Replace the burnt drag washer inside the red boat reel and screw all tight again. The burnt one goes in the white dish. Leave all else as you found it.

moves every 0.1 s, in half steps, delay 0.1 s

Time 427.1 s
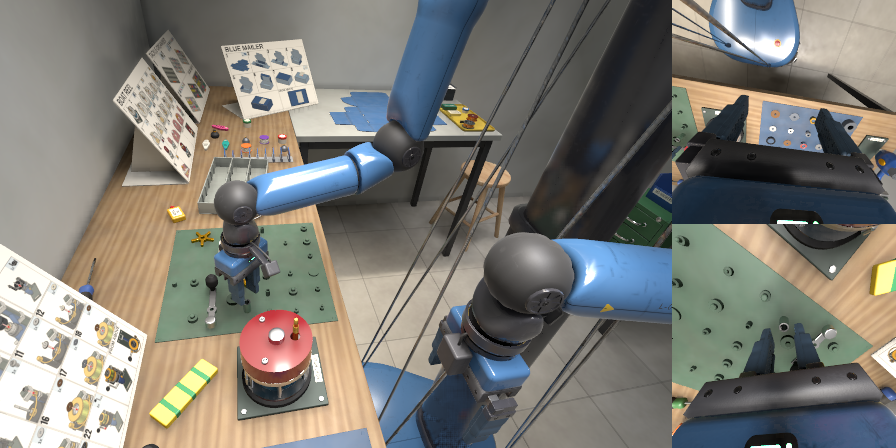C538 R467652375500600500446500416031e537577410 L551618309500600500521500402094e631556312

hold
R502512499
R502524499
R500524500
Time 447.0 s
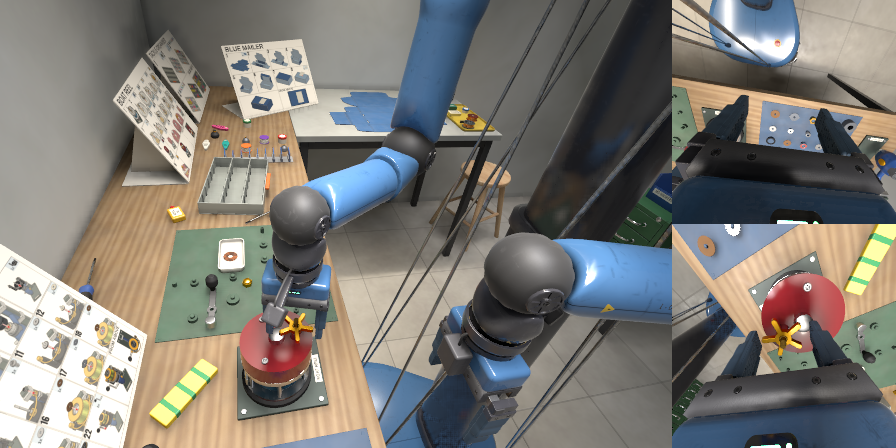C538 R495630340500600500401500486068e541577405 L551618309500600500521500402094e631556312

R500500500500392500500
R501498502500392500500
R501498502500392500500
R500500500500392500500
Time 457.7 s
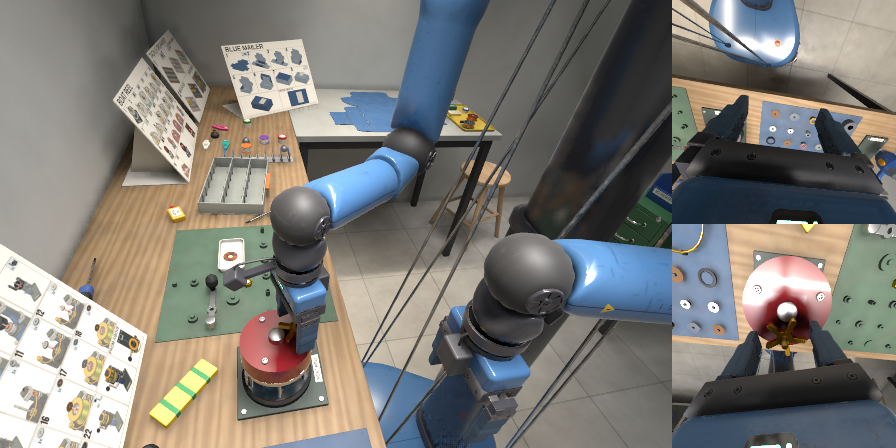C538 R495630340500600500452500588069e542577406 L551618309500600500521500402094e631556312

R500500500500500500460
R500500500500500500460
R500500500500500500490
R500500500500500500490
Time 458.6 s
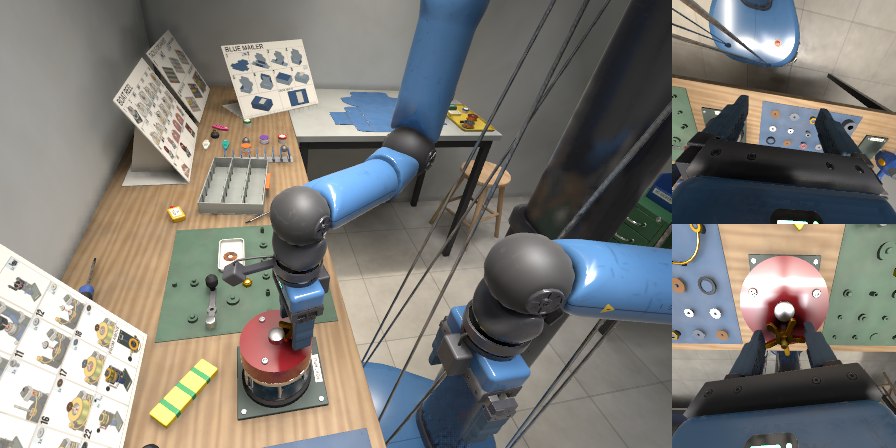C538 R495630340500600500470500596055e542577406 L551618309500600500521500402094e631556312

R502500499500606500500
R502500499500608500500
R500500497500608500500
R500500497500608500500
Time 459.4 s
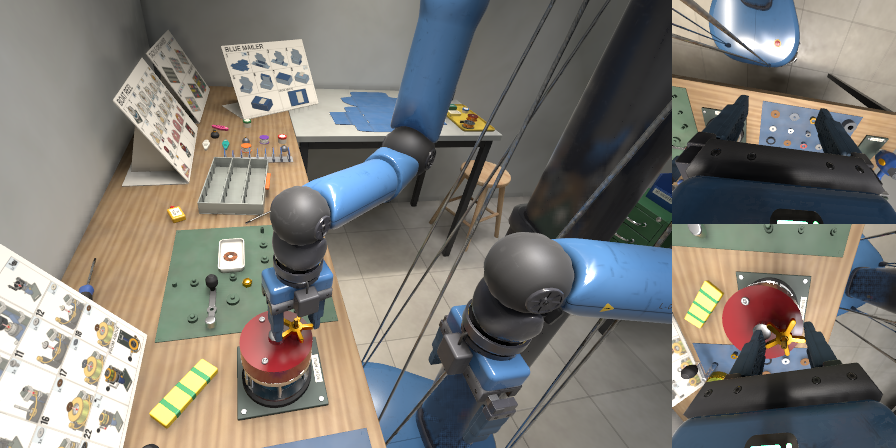C538 R495630341500600501594500534055e542577406 L551618309500600500521500402094e631556312

R499500496498608501500
R499500496498608501500
R496500495498608501500
R496500495498610501500
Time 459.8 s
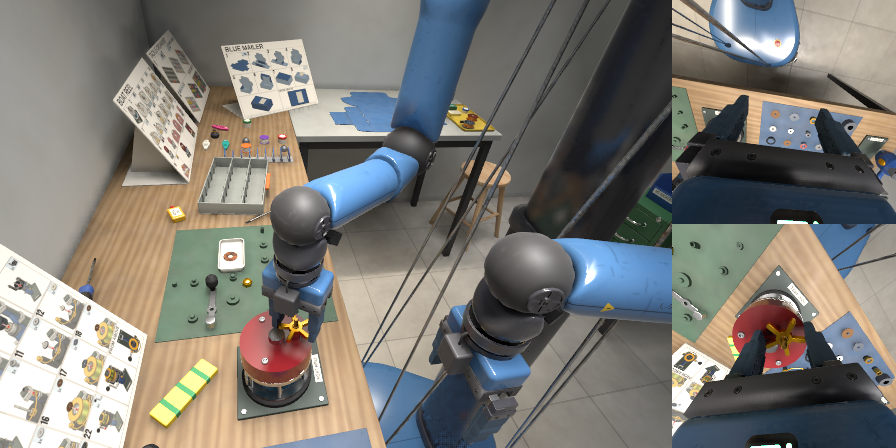C538 R496630341500600501589500454055e542577405 L551618309500600500521500402094e631556312

R496500495500608503500
R496500495500608503500
R495500497500610503500
R496500498500608503500
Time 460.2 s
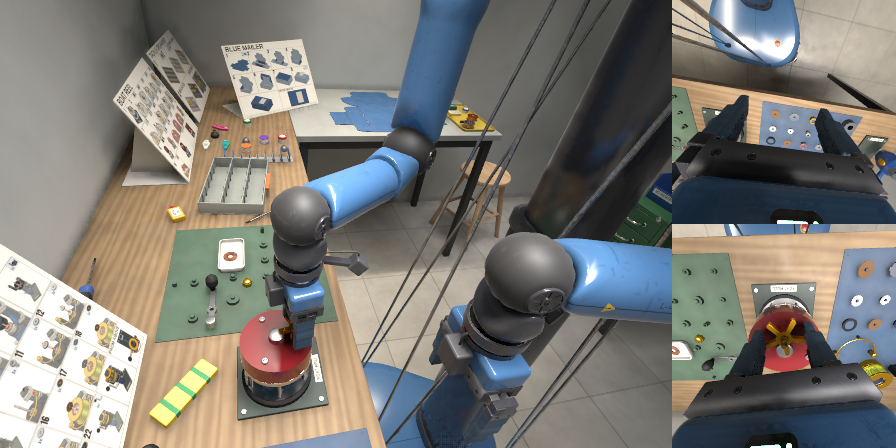C538 R496630341501600500516500401055e542577405 L551618309500600500521500402094e631556312

R496500498500608503500
R496500498501608502500
R496500498500608500500
R494500499500608500500
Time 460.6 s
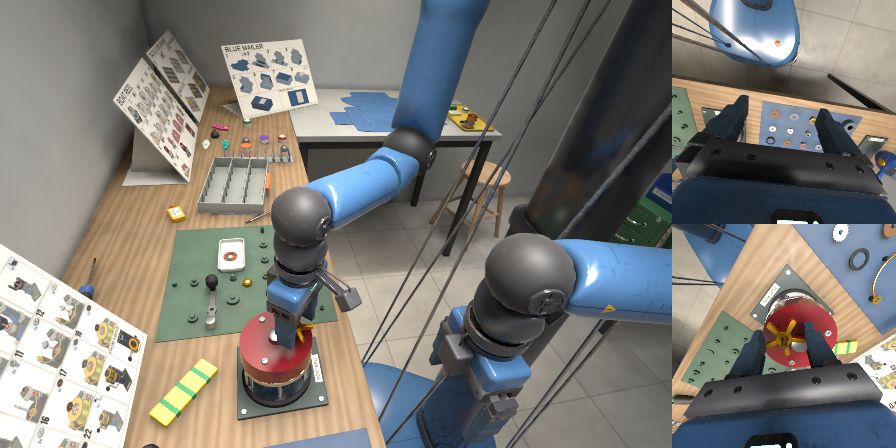C538 R496630340500600500447500415055e542577406 L551618309500600500521500402094e631556312

R496500501500608500500
R497500500500610500500
R497500500500608500500
R498500501500602500500
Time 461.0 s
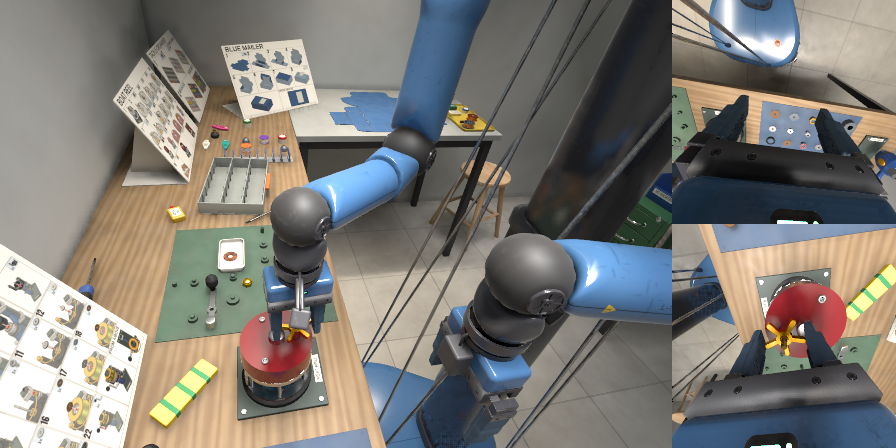C538 R496630340500600500402500482055e541577405 L551618309500600500521500402094e631556312

R498500501500578500500
R498500501500548500500
R498500501500524500500
hold
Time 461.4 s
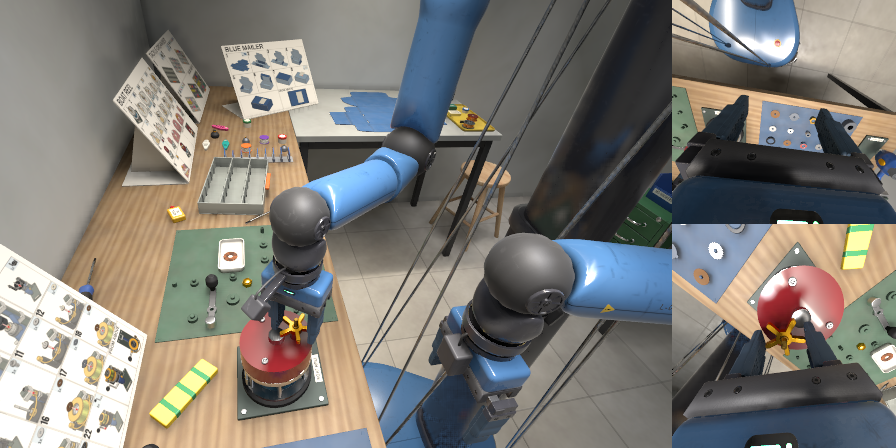C538 R495630340500600500408500540055e541577405 L551618309500600500521500402094e631556312

hold
R498500501500500500514
hold
hold
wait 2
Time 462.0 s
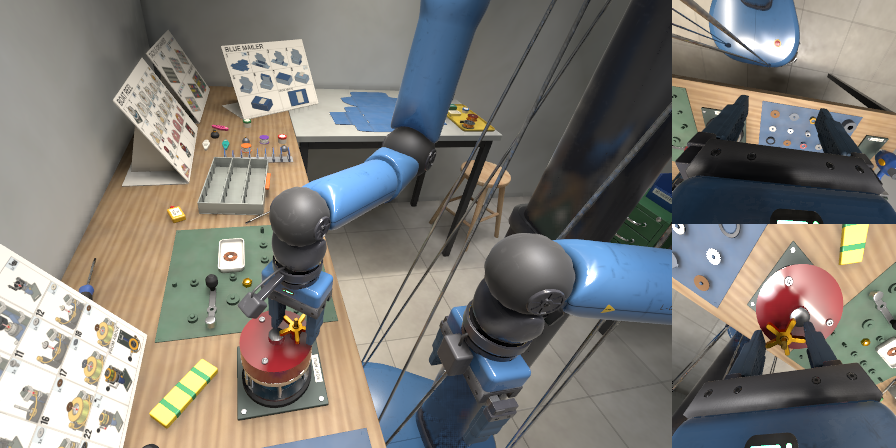C538 R495630340500600500410500543064e541577405 L551618309500600500521500402094e631556312

hold
R502500499500498500500
R502500499500484500500
R500500500500464500500
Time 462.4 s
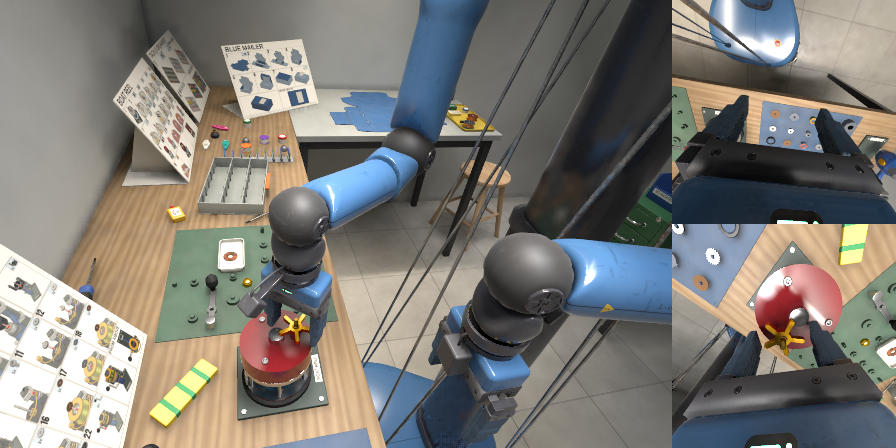C538 R495630340500600500410500543069e541577405 L551618309500600500521500402094e631556312

R500498500500434500500
R500498500500408500500
R500500500500394500500
R500500500500392500500
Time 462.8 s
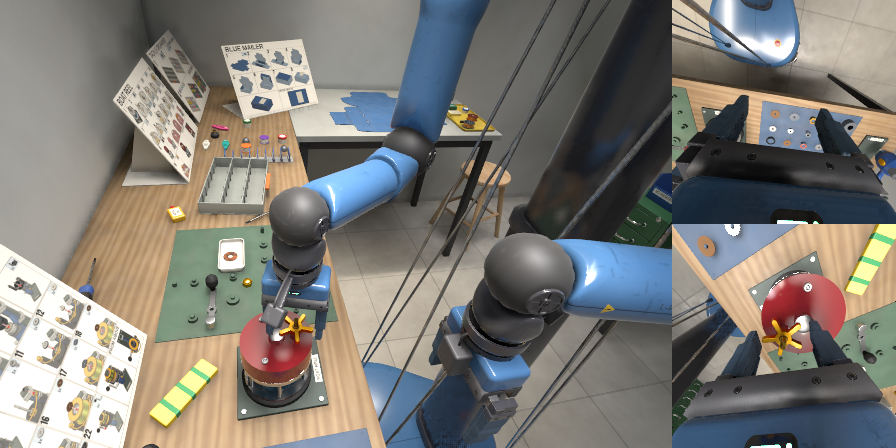C538 R495630340500600500400500496069e541577405 L551618309500600500521500402094e631556312

R500500500500392500500
R500500500500392500500
R501500502500392500500
R501500502500392500500
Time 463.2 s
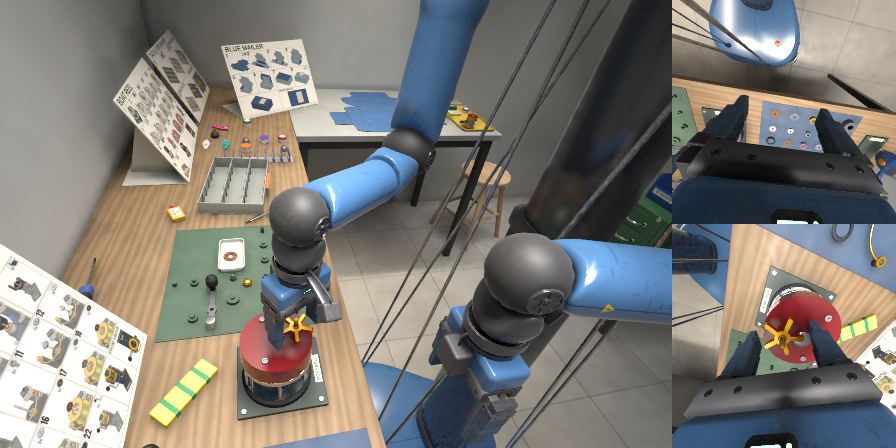C538 R495630340500600500435500424069e541577405 L551618309500600500521500402094e631556312

R500500500500392500500
R500498500500392500500
R500498500501392502500
R500500500501392502500
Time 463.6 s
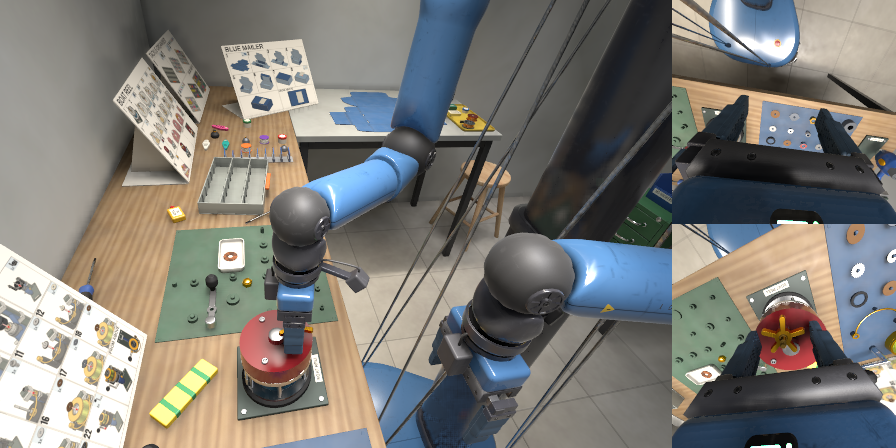C538 R495630340500600500512500401069e542577406 L551618309500600500521500402094e631556312

R500500500500392500500
R500500500502392499500
R500500500502392499500
R500500500500392500500
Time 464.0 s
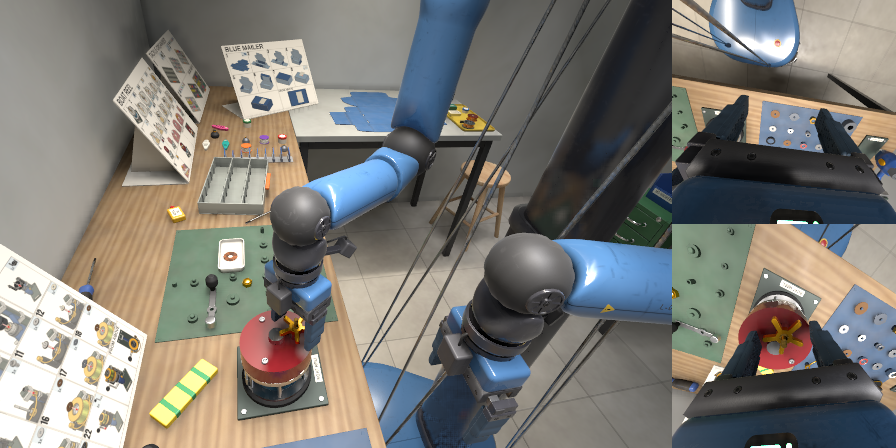C538 R495630340500600500581500441069e542577405 L551618309500600500521500402094e631556312

R500500500500392500500
R500500500500390500500
R500498500500390500500
R500498500500392500500
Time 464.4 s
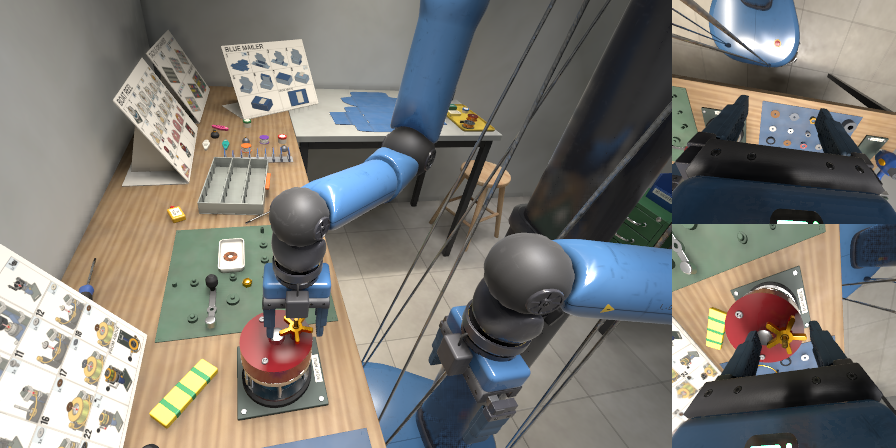C538 R495630340500600500598500520069e541577405 L551618309500600500521500402094e631556312

R500500500501392502500
R500500500501392502500
R500500500500392500500
R500500500500392500500
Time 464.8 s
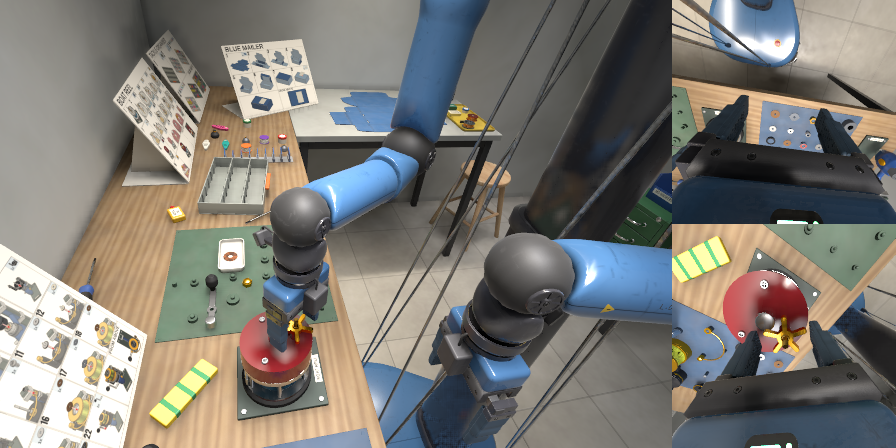C538 R495630340500600500551500586069e541577405 L551618309500600500521500402094e631556312

R500500500500392500500
R501500502500398500500
R500500500500422500500
R500498500500452500500
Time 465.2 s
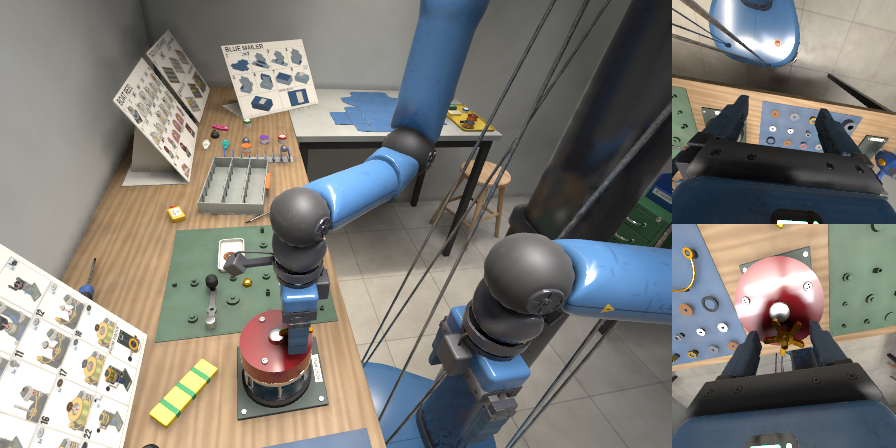C538 R495630340500600500473500596069e542577406 L551618309500600500521500402094e631556312

R500498500500478500500
R500500500500494500500
hold
R500500500500500500460
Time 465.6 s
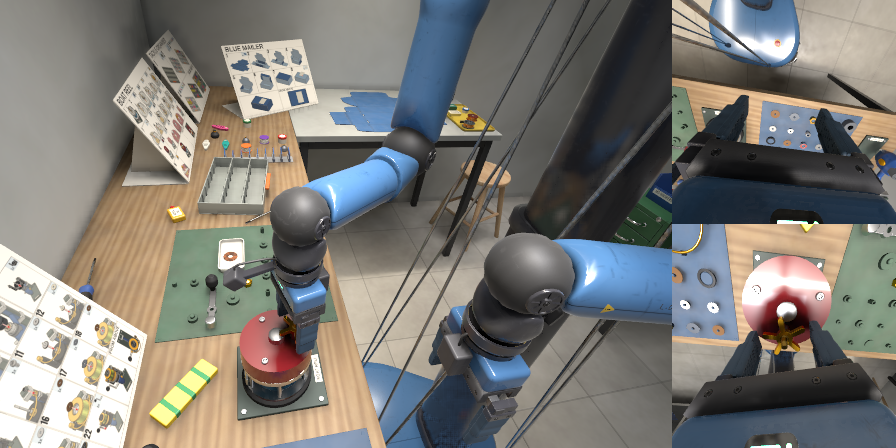C538 R495630340500600500452500588069e542577406 L551618309500600500521500402094e631556312

R500500500500500500460
R500500500500500500460
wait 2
R500498500500500500460
R500498500500502500490
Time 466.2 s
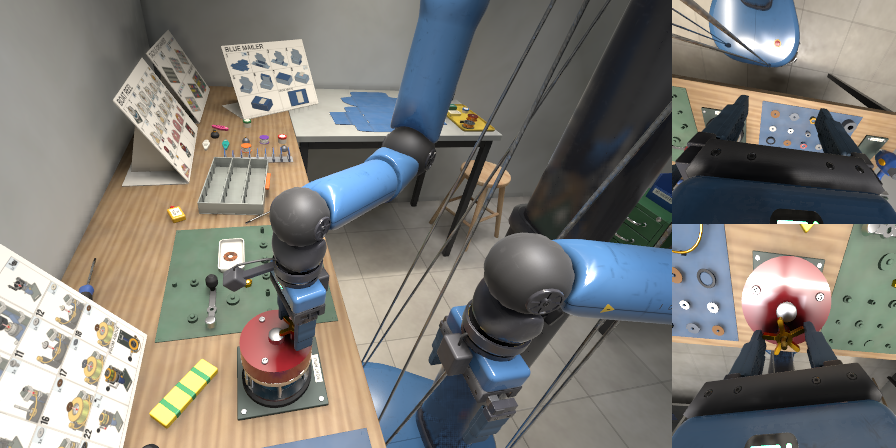C538 R495630340500600500452500588055e542577405 L551618309500600500521500402094e631556312

R500498500500516500490
R500498500500536500490
R502498499500566500500
R502498499500594500500
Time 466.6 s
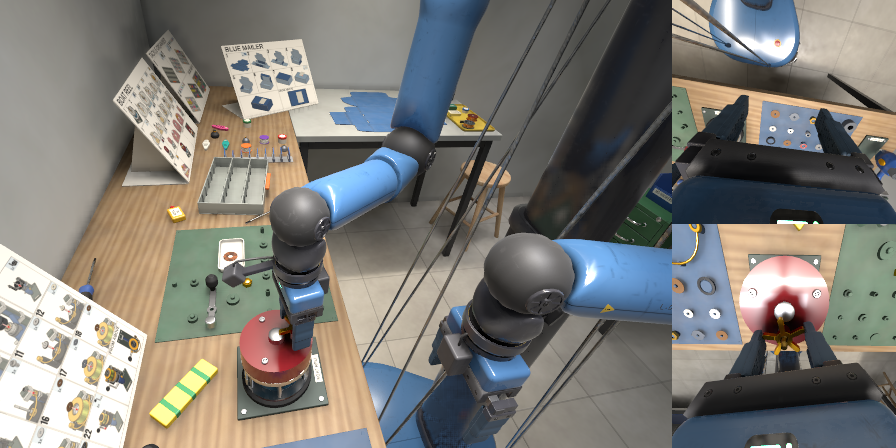C538 R495630340500600500464500593055e542577405 L551618309500600500521500402094e631556312

R502498499500606500500
R502498499500608500500
R502498499498606501500
R500498497498608501500
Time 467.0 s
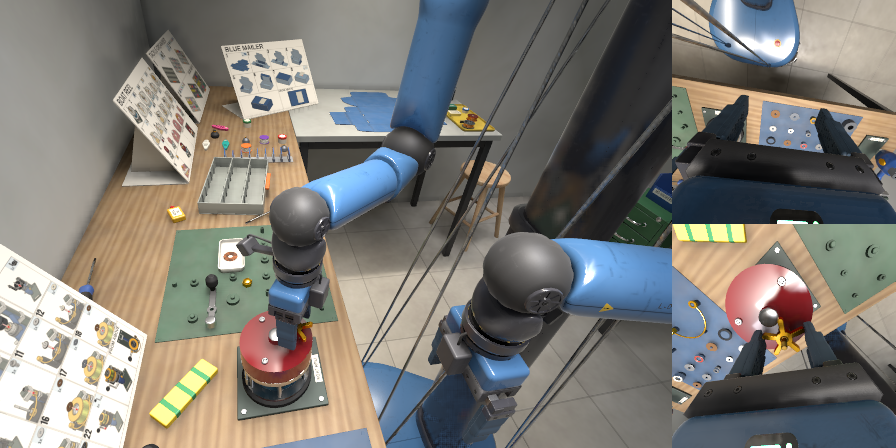C538 R495630341500600500539500592055e541577405 L551618309500600500521500402094e631556312

R500498497500610500500
R500498497498608501500
R499498496498608501500
R499498496498608501500
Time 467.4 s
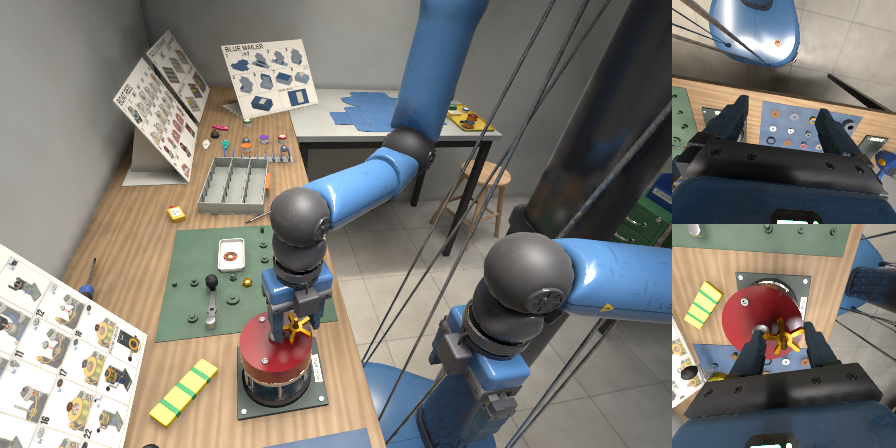C538 R495630341500600501594500534055e542577406 L551618309500600500521500402094e631556312

R499498496498608501500
R498498494498608501500
R496498495498608501500
R496498495498608501500
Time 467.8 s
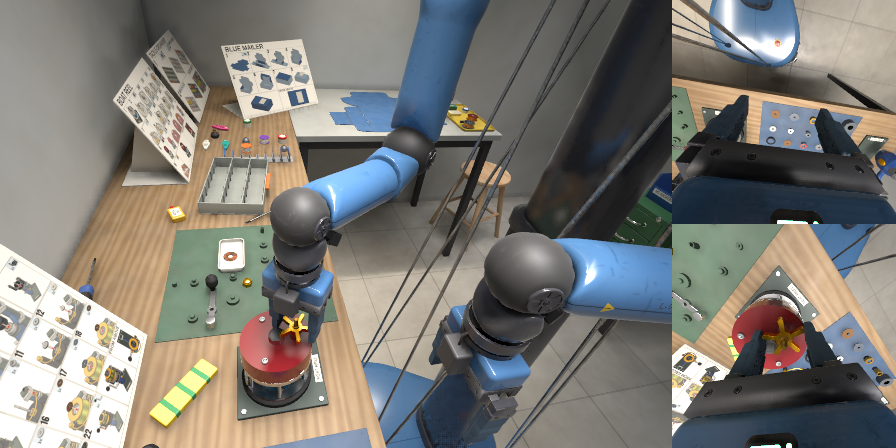C538 R496630341501600501589500454055e542577405 L551618309500600500521500402094e631556312

R496498495500610503500
R496498495500610503500
R495498497500608503500
R495498497500608503500
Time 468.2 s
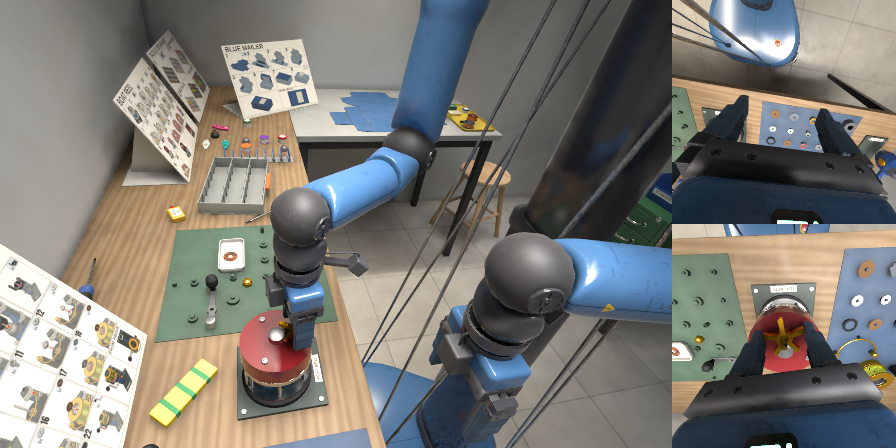C538 R496630341501600500526500403055e542577406 L551618309500600500521500402094e631556312

R496498498500608503500
R494498499501610502500
R494498499500608500500
R494498499501608502500
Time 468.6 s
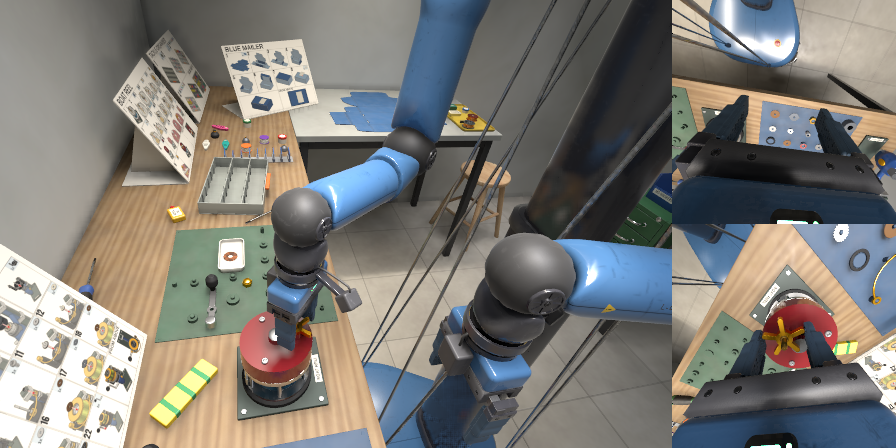C538 R496630340500600500438500421055e542577406 L551618309500600500521500402094e631556312

R496498501501608502500
R496498501500608500500
R496498501500608500500
R498498501500604500500
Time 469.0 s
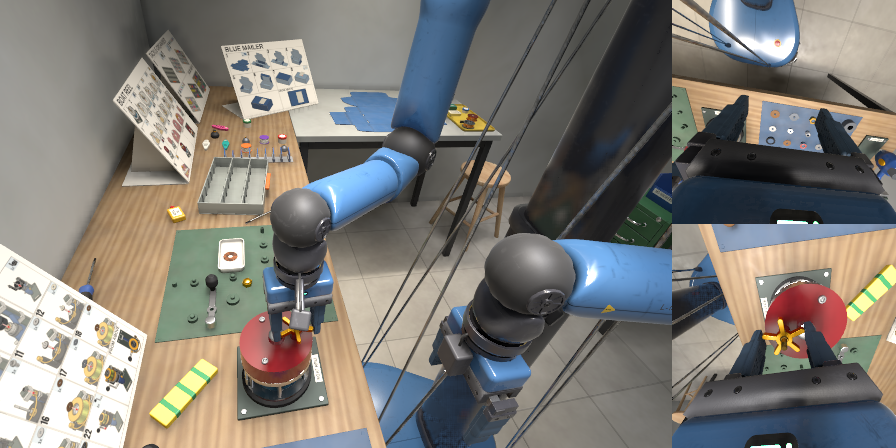C538 R496631340500600500402500482055e541577405 L551618309500600500521500402094e631556312

R498498501500580500500
R498498501500548500500
R498498501500522500500
R498498501500508500500
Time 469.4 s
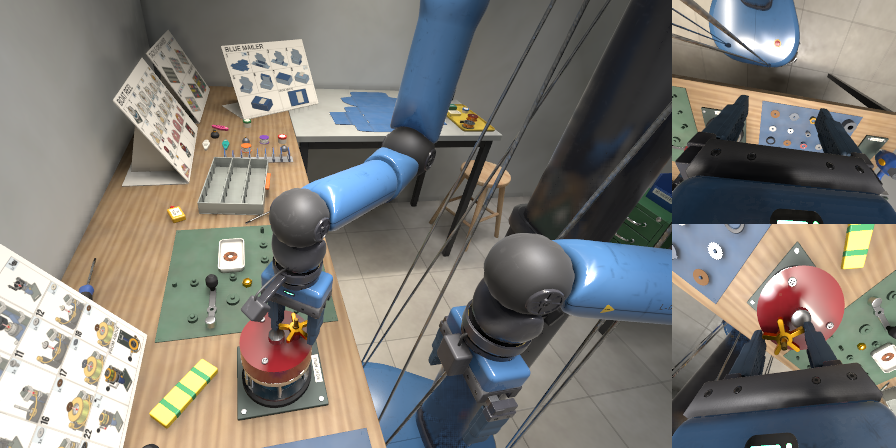C538 R495631340500600500408500540055e541577405 L551618309500600500521500402094e631556312

hold
hold
R498498501500498500514
hold
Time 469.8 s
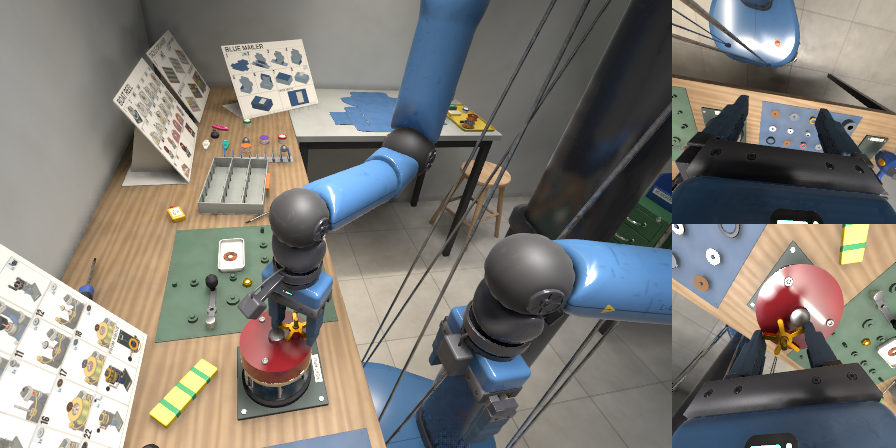C538 R495631340500600500410500543055e541577405 L551618309500600500521500402094e631556312

hold
hold
hold
R501500502500500500500
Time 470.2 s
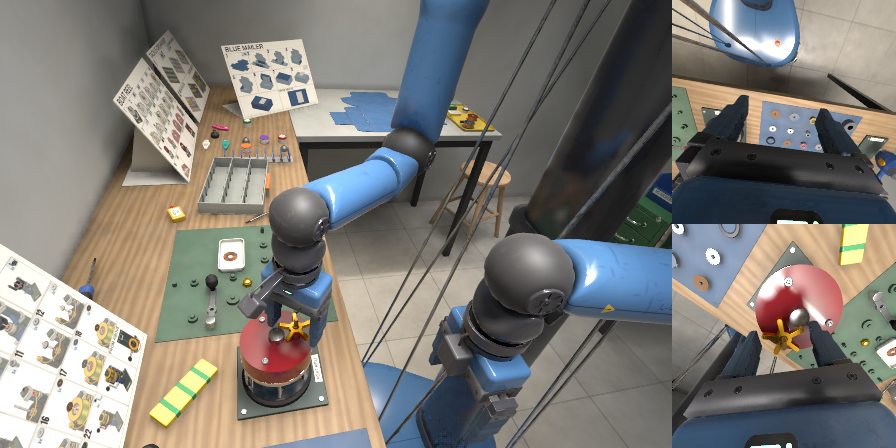C538 R495630340500600500410500543069e541577405 L551618309500600500521500402094e631556312

R503500500500498500500
R502500499500484500500
R500500500500466500500
R500500500500434500500
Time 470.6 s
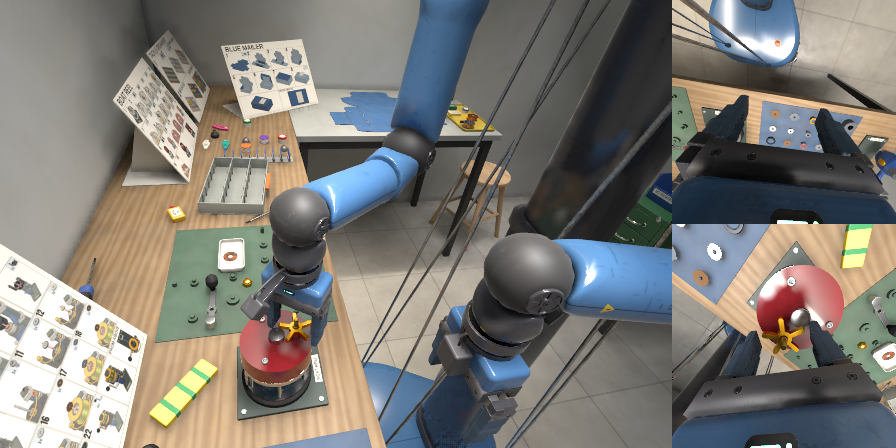C538 R495630340500600500405500531069e541577405 L551618309500600500521500402094e631556312

R500500500500406500500
R500500500500394500500
R500500500500392500500
R500500500500392500500
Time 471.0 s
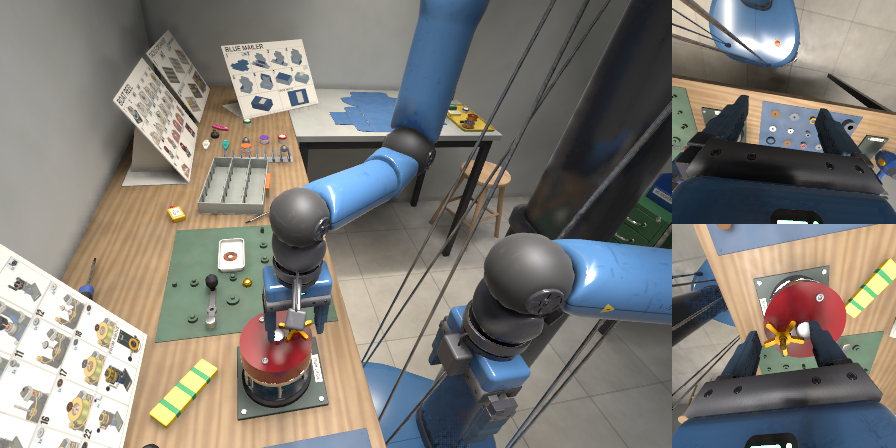C538 R495630340500600500410500457069e541577405 L551618309500600500521500402094e631556312

R500500500500392500500
R501500502500392500500
R501498502500392500500
R500498500500392500500
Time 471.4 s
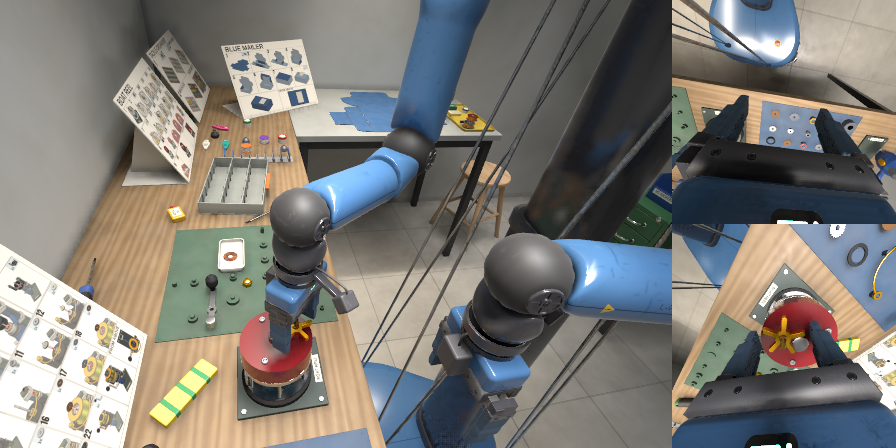C538 R495631340500600500461500408069e542577406 L551618309500600500521500402094e631556312

R500500500501392502500
R500500500501392502500
R500500500502392499500
R500500500502392499500
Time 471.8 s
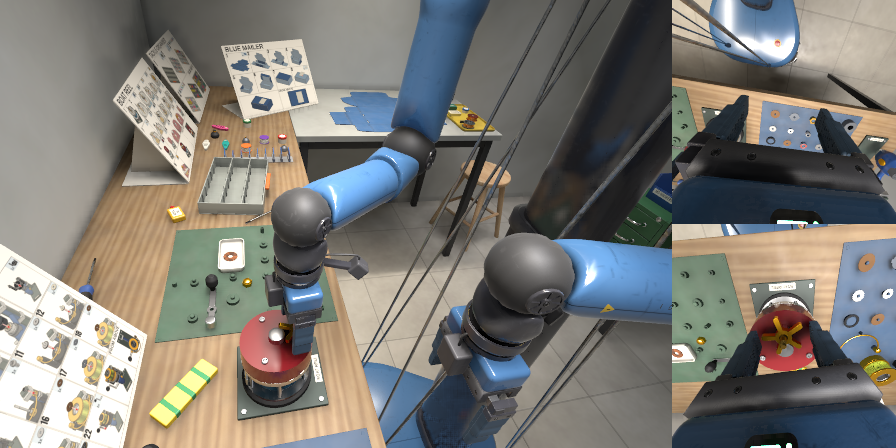C538 R495630340499600500542500409069e542577406 L551618309500600500521500402094e631556312

R500500500500392500500
R500500500500392500500
R500498500500392500500
R500498500500392500500
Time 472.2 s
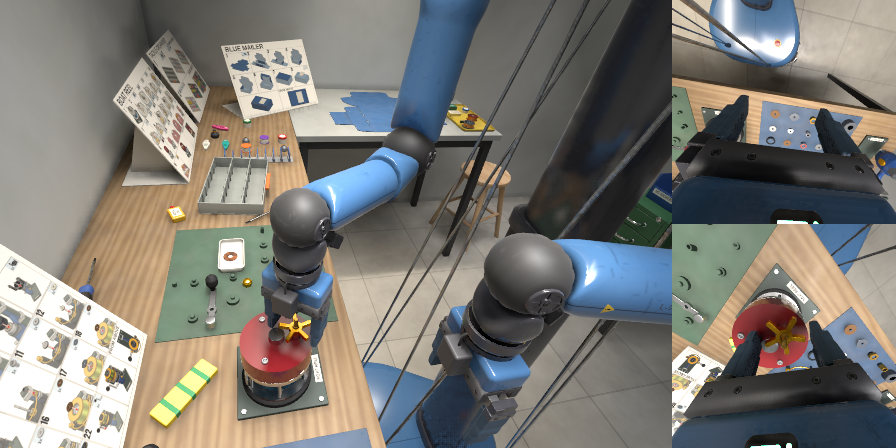C538 R495631340500600500595500469069e542577406 L551618309500600500521500402094e631556312

R500500500500392500500
R500500500500392500500
R500500500501392502500
R500500500501392502500
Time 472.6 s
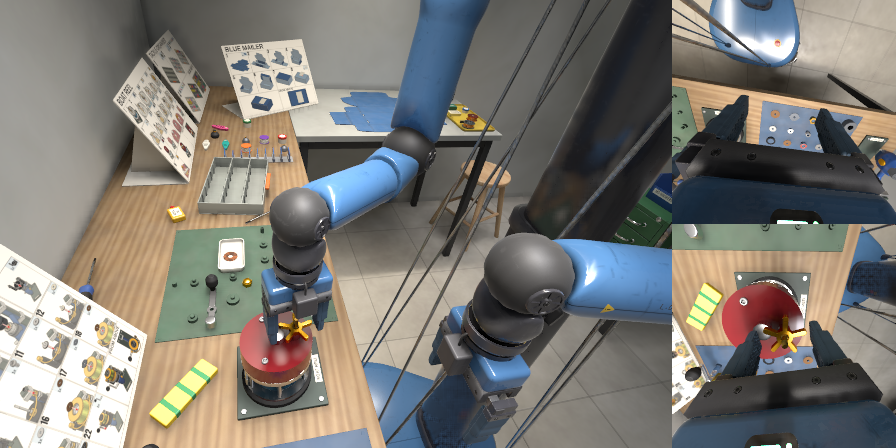C538 R495630340500600500587500549069e542577406 L551618309500600500521500402094e631556312

R500500500500390500500
R500498500500390500500
R500498500500392500500
R500500500500392500500
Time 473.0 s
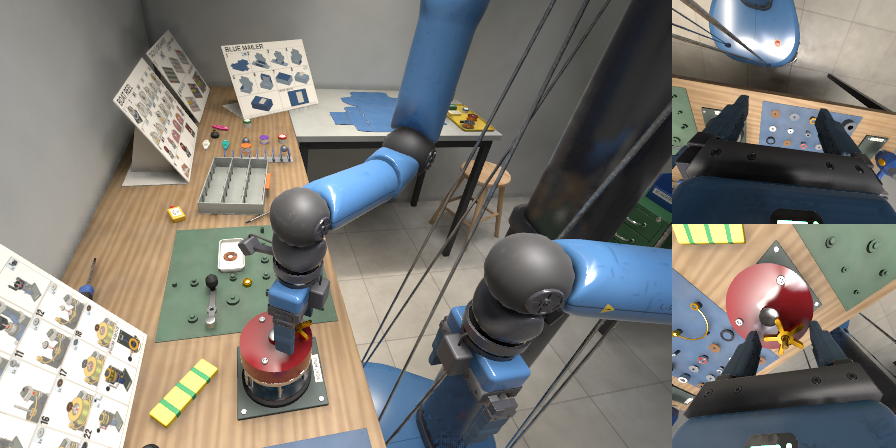C538 R495630340500600500522500597069e542577405 L551618309500600500521500402094e631556312

R500500500500398500500
R500500500500424500500
R500500500500452500500
R500500500500476500500
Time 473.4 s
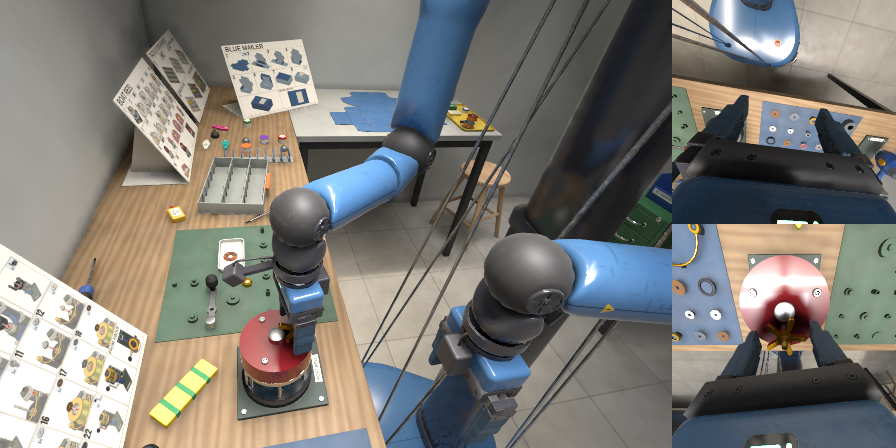C538 R495630340500600500455500589069e541577405 L551618309500600500521500402094e631556312

hold
hold
R500500500500500500460
R500500500500500500460
R500498500500500500460
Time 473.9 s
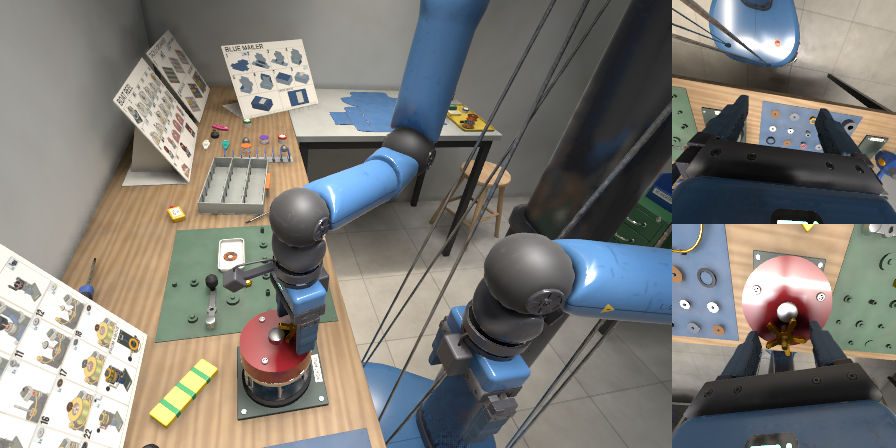C538 R495631340500600500452500588066e541577405 L551618309500600500521500402094e631556312

R501498502500500500460
R500498500500500500460
R500498500500500500490
R500498500500504500490
R500498500500516500490
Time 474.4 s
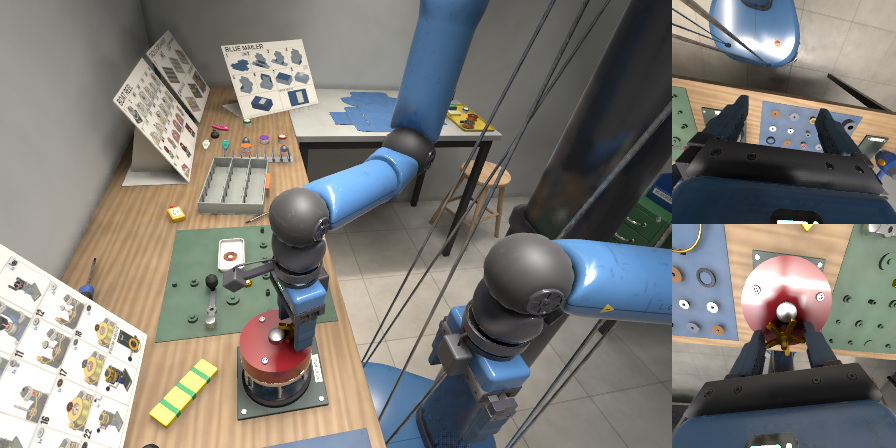C538 R495631340500600500452500588055e541577406 L551618309500600500521500402094e631556312

R500498500500534500500
R500498500500564500500
R500500500500590500500
R502498499500602500500
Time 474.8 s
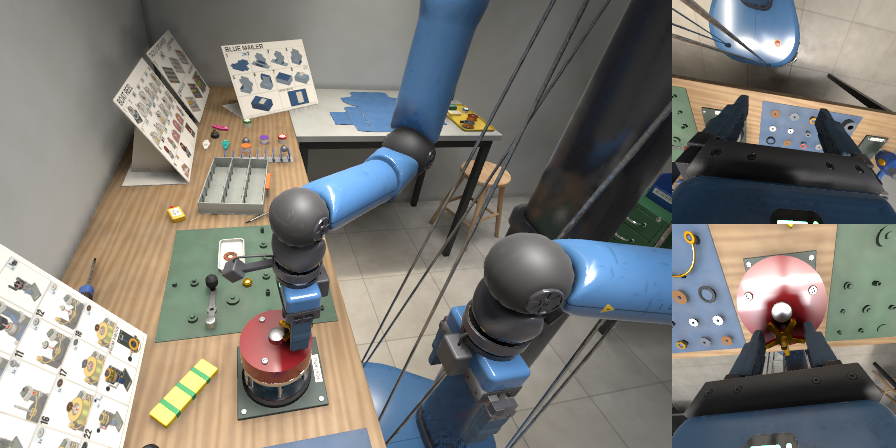C538 R495631341500600500478500598055e541577405 L551618309500600500521500402094e631556312

R502498499500604500500
R502498499500604500500
R500498497500604500500
R500498497500604500500
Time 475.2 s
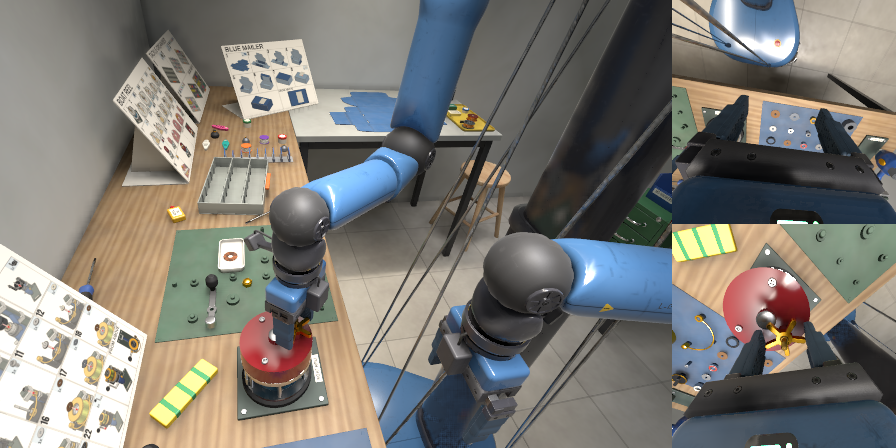C538 R495631341500600500561500579055e542577406 L551618309500600500521500402094e631556312

R500498497500604500500
R500498497500604500500
R499498496500604500500
R499498496498604501500
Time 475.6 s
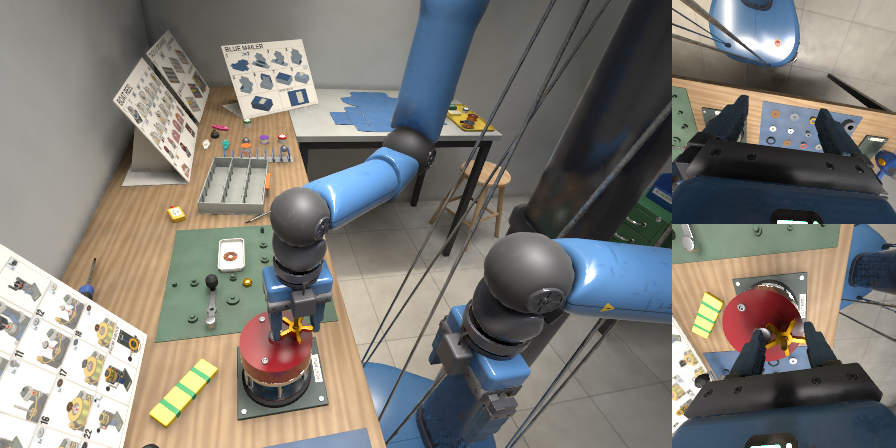C538 R495631341500600500598500521055e542577406 L551618309500600500521500402094e631556312

R499500496498604501500
R499498496498604501500
R496498495498604501500
R496498495498604501500
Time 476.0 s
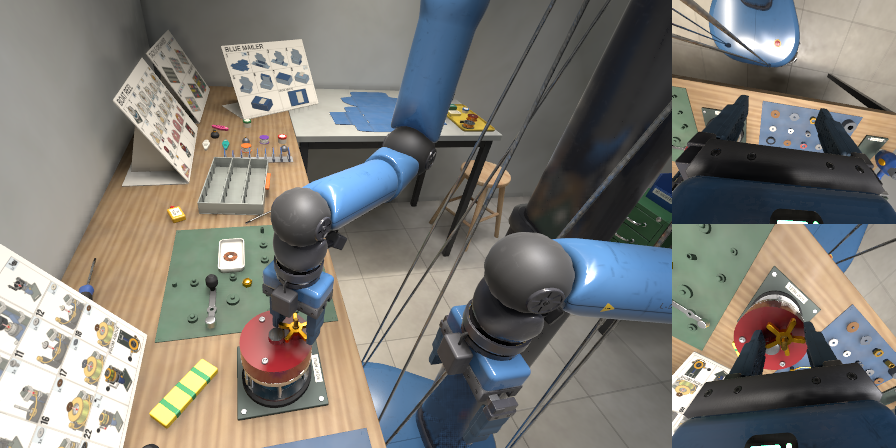C538 R496631341500600500584500445055e542577406 L551618309500600500521500402094e631556312

R496500495498602501500
R496500495498602501500
R495500497498604501500
R496500498498604501500
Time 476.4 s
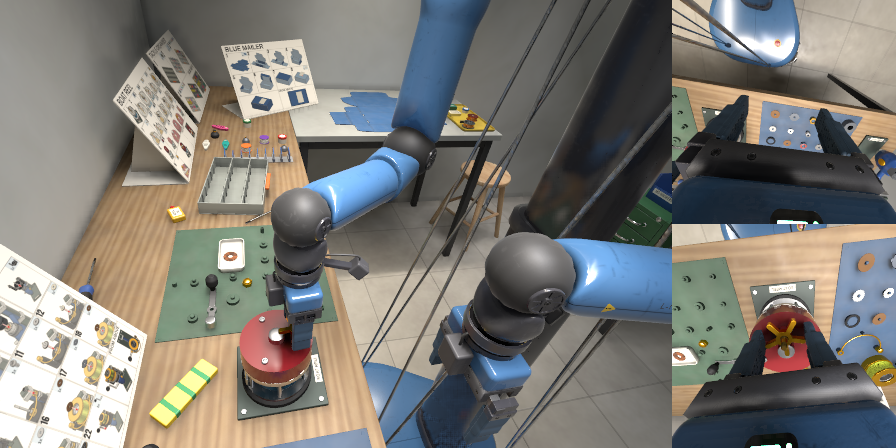C538 R496631341500600500520500402055e542577406 L551618309500600500521500402094e631556312

R496498498501604502500
R496498498501604502500
R496500498500604503500
R494500499498604501500
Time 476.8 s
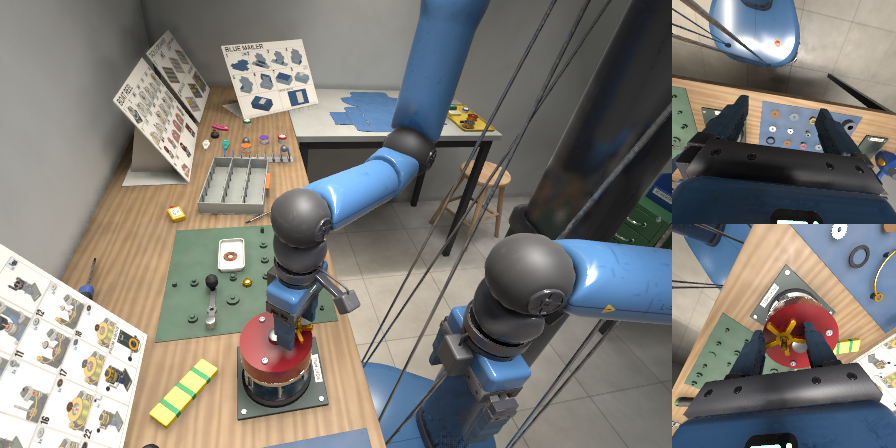C538 R496631340500600500437500423055e542577406 L551618309500600500521500402094e631556312

R496500501500600500500
R496500501501576502500
R497498500501548502500
R497498500500526500500
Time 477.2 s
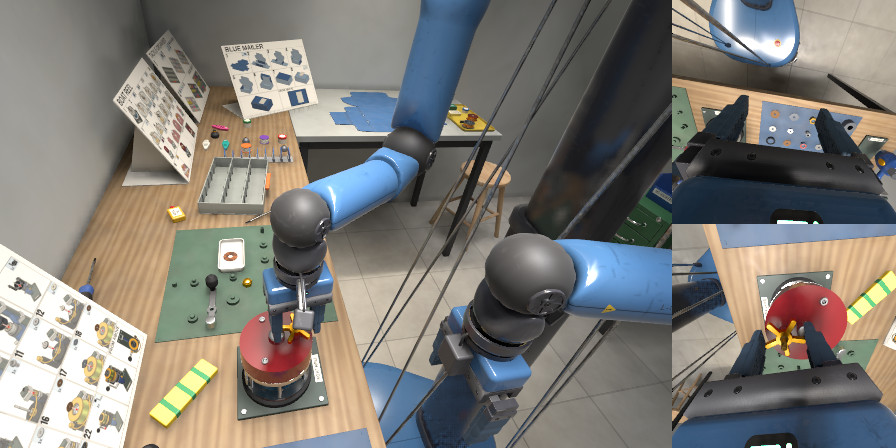C538 R496631340500600500403500475055e541577405 L551618309500600500521500402094e631556312

hold
hold
R497500502501508502500
R497500502501514502500
